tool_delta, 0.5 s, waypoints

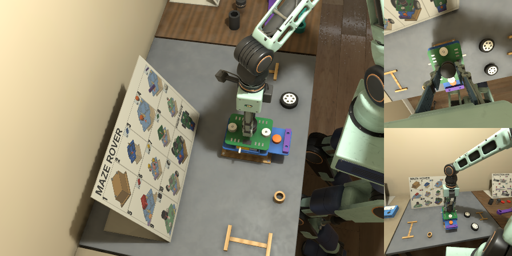R 77 1007 626, 0 100 0, 22 0 97, 41. Base. Camera 1140, -7 85 52, 100 8 0

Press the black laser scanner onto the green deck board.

R499499505500500500490 B500500500
